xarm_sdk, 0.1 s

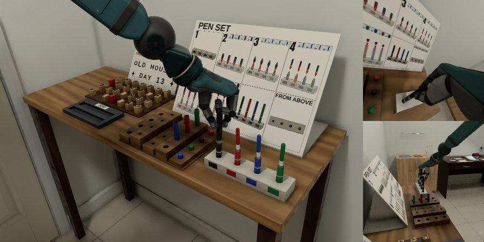R 657 -206 922, 6 2 -100, 92 -40 4, 1, tips 16 35 125, 16 57 126, 7 45 63. Camera 322 -692 1257, 39 78 -48, 88 -48 -7
arm.set_servo_cartesian([657.5, -205.7, 921.8, 177.5, -2.3, 66.7])
arm.set_gripper_position(10)
arm.move_thumb(16.3, 35.0, 124.6)
arm.move_index(16.4, 57.2, 126.0)
arm.move_middle(6.8, 45.1, 63.1)

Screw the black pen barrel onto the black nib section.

arm.set_servo_cartesian([660.8, -196.4, 921.0, 177.4, 2.9, 74.4])
arm.set_gripper_position(0)
arm.move_thumb(17.1, 49.2, 120.2)
arm.move_index(18.0, 45.6, 122.0)
